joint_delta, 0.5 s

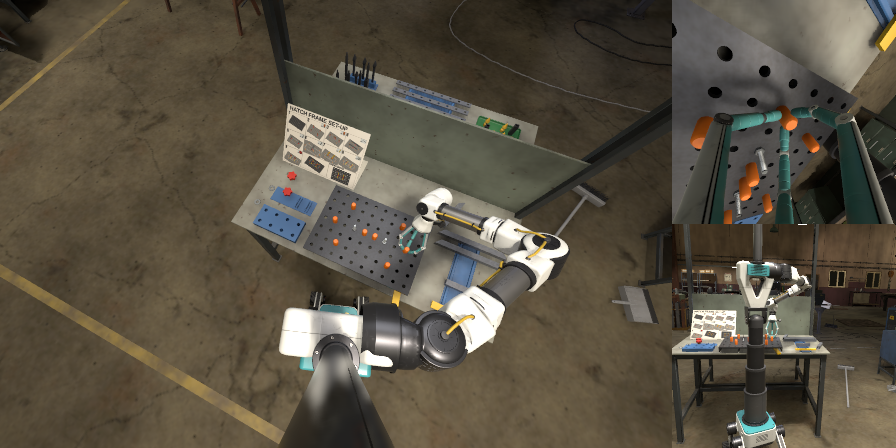R joints 78 56 -112 104 100 -69 -114, 389 -279 896, -39 17 -91, -83 36 42, 18, tips 0 -11 198, 15 10 199, -15 9 199. Torso joints 543. Base. Camera 31 -4 2042, 36 4 -93, 11 -99 -1

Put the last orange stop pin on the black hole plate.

R492496499493496506497485t500505499i469493488m529494489 B500500500
